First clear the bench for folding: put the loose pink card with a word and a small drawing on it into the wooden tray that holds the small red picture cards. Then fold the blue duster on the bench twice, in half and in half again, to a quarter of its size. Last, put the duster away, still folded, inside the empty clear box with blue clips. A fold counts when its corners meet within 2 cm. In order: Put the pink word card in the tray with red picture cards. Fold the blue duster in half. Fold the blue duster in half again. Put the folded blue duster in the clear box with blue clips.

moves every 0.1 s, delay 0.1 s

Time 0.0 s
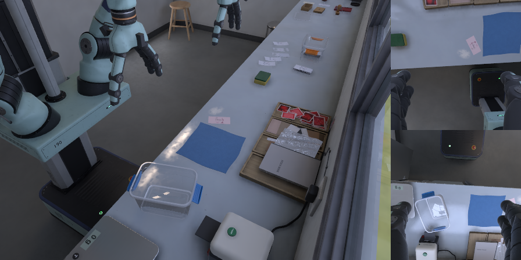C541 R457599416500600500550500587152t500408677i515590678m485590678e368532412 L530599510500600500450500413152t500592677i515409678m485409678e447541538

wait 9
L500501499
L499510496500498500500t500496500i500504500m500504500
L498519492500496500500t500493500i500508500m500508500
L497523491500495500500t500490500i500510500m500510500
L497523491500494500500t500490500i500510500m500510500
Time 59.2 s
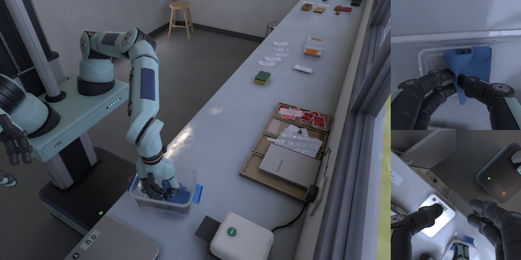C541 R393617350500600500482500598044t500466676i515532678m485532678e322530400 L473680374506600499598493480000t500512676i515489678m485492678e452593461

hold
hold
L500501500
Lt500492496i500506497m500506496
L499500500500500501500t500504499i500496499m500494499e504506501
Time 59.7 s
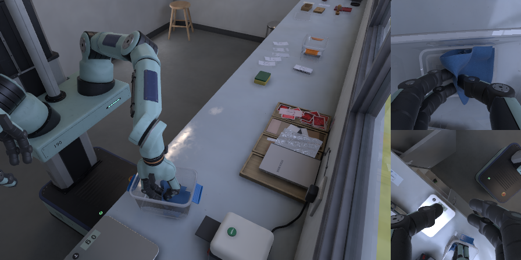C541 R393617350500600500482500598044t500466676i515532678m485532678e322530400 L473680374505600499598495480000t500512676i515489678m485492678e453595461

L500500500t500512500i500489500m500485500e506509501
L501499500500500501500t500514500i500488500m500484500e504507501
L500497500t500511501i500490501e502503500
L500493500500500501500t500504500i500496500m500495500e501501500
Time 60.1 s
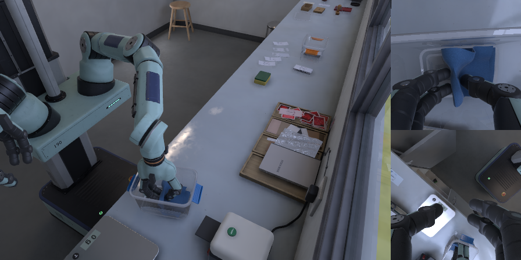C541 R393617350500600500482500598044t500466676i515532678m485532678e322530400 L473680374504600499598496480018t500521676i515480678m485481678e454598461

L500489501501500502500i500499500m500499500e501503501
L500481500e500501501
L500474500e500498502
L499464500e498494501
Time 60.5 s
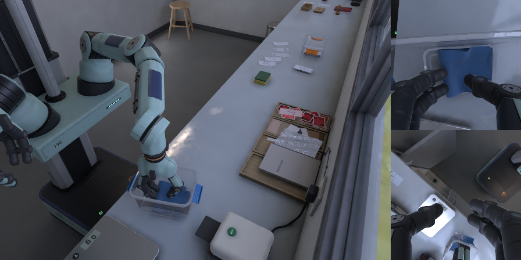C541 R393617350500600500482500598044t500466676i515532678m485532678e322530400 L473675374502600500598498480027t500526676i515476678m485476678e455598461

L499457500e494490499
L499453500e492490497
L500455500e490493495
L501472500
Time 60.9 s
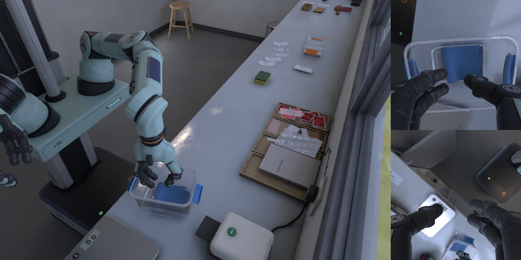C541 R393617350500600500482500598044t500466676i515532678m485532678e322530400 L472658374502600500598498480027t500525676i515476678m485476678e453595461

L500491500
hold
hold
L502516504t500502500i500497500m500498500
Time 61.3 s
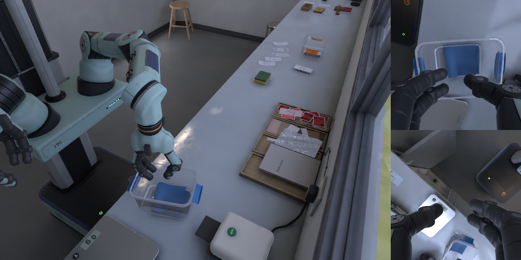C541 R393617350500600500482500598044t500466676i515532678m485532678e322530400 L473651374502600500598498480027t500525676i515476678m485476678e451594460

L504532507500500501500t500506500i500494500m500494500
L506541509
L505539508m500496500
L504536507500500501500
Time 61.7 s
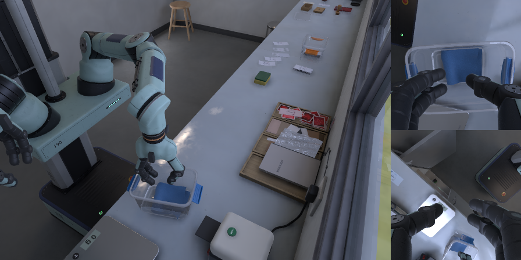C541 R393617350500600500482500598044t500466676i515532678m485532678e322530400 L474662376501600500598499480036t500530676i515472678m485472678e457597463

L504534506e512518507
L502532504e510518505
L500528502e507516503
L500521501
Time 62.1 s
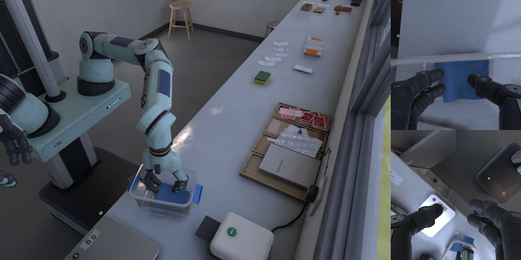C541 R393617350500600500482500598044t500466676i515532678m485532678e322530400 L475677379500600501598500480038t500531676i515471678m485470678e462604466

L500516500
L501509497
L502504495
L502502493
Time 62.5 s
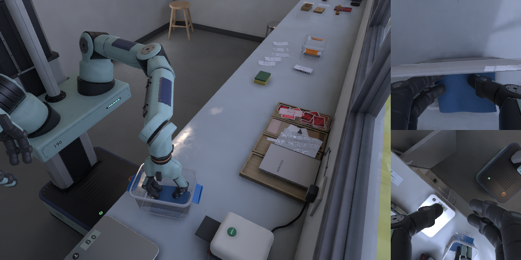C541 R393617350500600500482500598044t500466676i515532678m485532678e322530400 L475683378500600500598500480038t500531676i515471678m485470678e462608466

L502501493t500498500i500502500m500503500
L501497495t500495499i500504499m500505499
L500490498t500493499i500506499m500506499
L499475499t500495499i500504499
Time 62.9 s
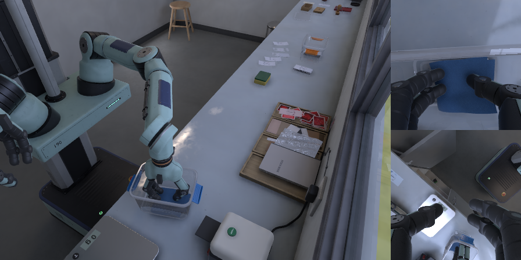C541 R393617350500600500482500598044t500466676i515532678m485532678e322530400 L476683376500600501598500480034t500529676i515472677m485472678e460609463

L498461499t500504501i500497501m500496501
L497452499
L496449500
L496449500
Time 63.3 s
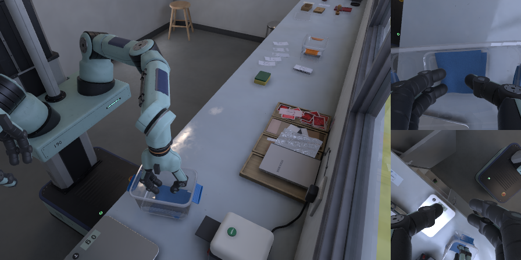C541 R393617350500600500482500598044t500466676i515532678m485532678e322530400 L475669376500600500598500480033t500529676i515473678m485473678e457602463

L496455501
L498473501i500499500
hold
hold
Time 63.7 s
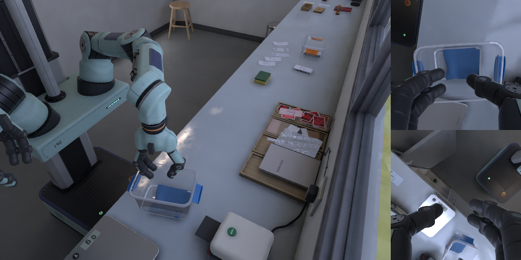C541 R393617350500600500482500598044t500466676i515532678m485532678e322530400 L474651376500600500598500480037t500530676i515471678m485471678e453593461

L500501500
L499502501
L500516503500500499500e511507509
L502532505499500497500e520511514
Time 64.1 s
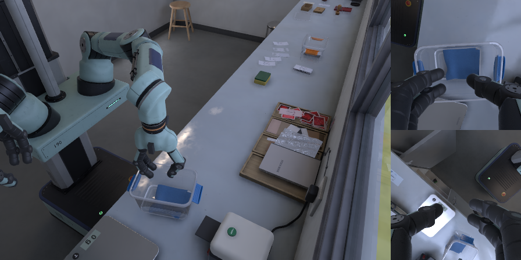C541 R393617350500600500482500598044t500466676i515532678m485532678e322530400 L474651376500600500598500480037t500530676i515471678m485471678e453593461

L503540506499500497500
L502539506499500496500
L501537505499500497500
L501534503499500497500
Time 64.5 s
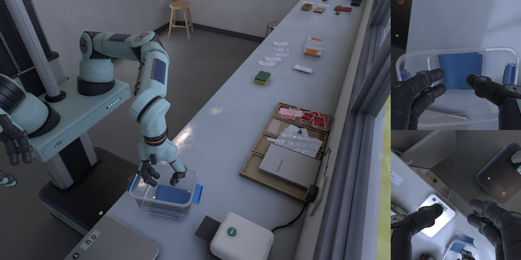C541 R393617350500600500482500598044t500466676i515532678m485532678e322530400 L475666378505600499598495480037t500530676i515471678m485471678e460598467

L501531502
L500527502e507516503
L500522501500500499500
L501516500
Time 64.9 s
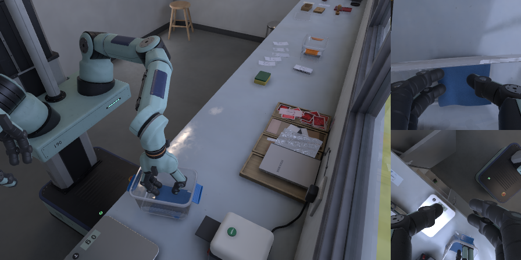C541 R393617350500600500482500598044t500466676i515532678m485532678e322530400 L475680379508600499598492480037t500530676i515471678m485471678e463603468

L503509499
L506504499
L508504499i500499501
L509503499
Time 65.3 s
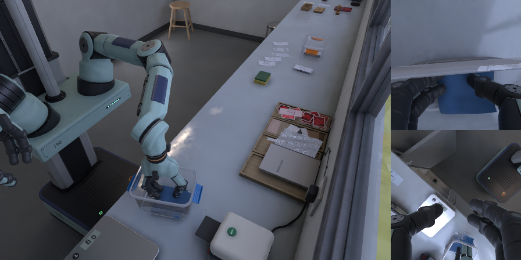C541 R393617350500600500482500598044t500466676i515532678m485532678e322530400 L476683379508600499598492480037t500530676i515471677m485471678e463606468

L506499499
L503492499
L500476497500500501500
L497460496500500503500
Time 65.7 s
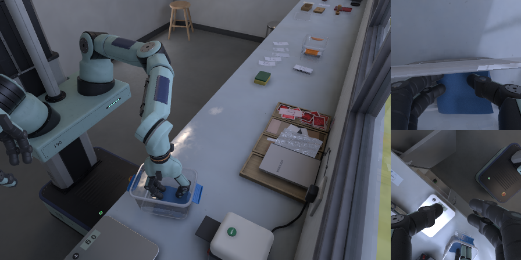C541 R393617350500600500482500598044t500466676i515532678m485532678e322530400 L478682378508600499598492480038t500530676i515470678m485470678e463606467

L495451495500500504500
L494449496501500505500
L493447496501500504500
L493450497501500502500e480485487
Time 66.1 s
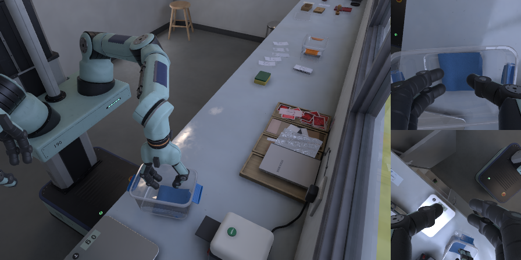C541 R393617350500600500482500598044t500466676i515532678m485532678e322530400 L476663377502600499598497480038t500530676i515470678m485470678e458598464

L495468498501500501500
hold
hold
hold
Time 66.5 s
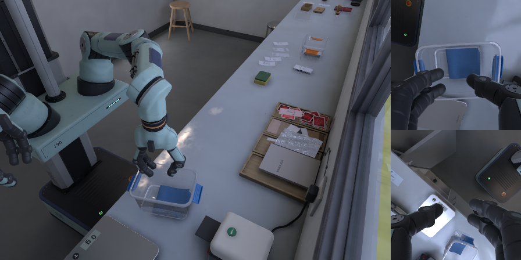C541 R393617350500600500482500598044t500466676i515532678m485532678e322530400 L474649376500600500598500480038t500530676i515470678m485470678e452594460

L501483509
L501466519e512483518
L501464529500503500500e520479530
L500474534500507500500e524481537
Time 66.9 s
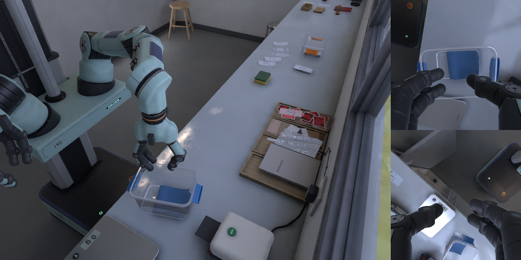C541 R393617350500600500482500598044t500466676i515532678m485532678e322530400 L474643379500600500598500480038t500530676i515470678m485470678e454590464

L499478538500510501500e524480541
L497479540501510501500e520481542
L498486530501507501500e513487529
L499495513e505496511
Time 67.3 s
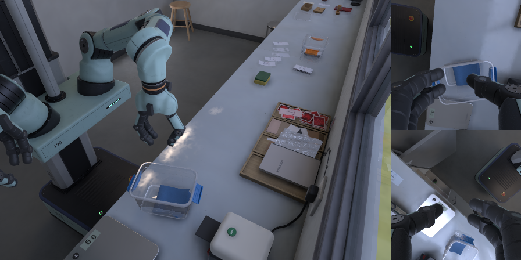C541 R393617350500600500482500598044t500466676i515532678m485532678e322530400 L474632394501600499595499468038t500530676i515470678m485470678e464581481

hold
hold
hold
hold
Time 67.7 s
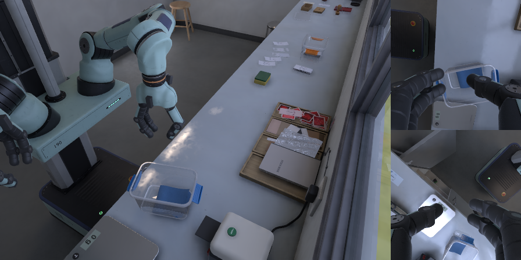C541 R393617350500600500482500598044t500466676i515532678m485532678e322530400 L474631398500600500594500466038t500530676i515470678m485470678e465580484

hold
hold
hold
hold
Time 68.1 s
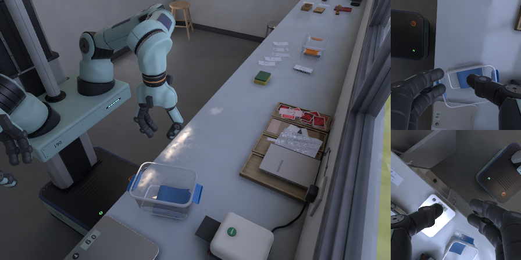C541 R393617350500600500482500598044t500466676i515532678m485532678e322530400 L474631398500600500594500466038t500530676i515470678m485470678e465580484

hold
hold
hold
hold
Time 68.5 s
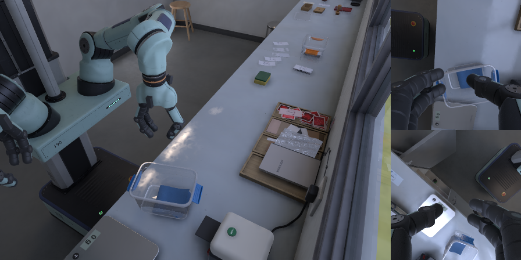C541 R393617350500600500482500598044t500466676i515532678m485532678e322530400 L474631398500600500594500466038t500530676i515470678m485470678e465580484

done
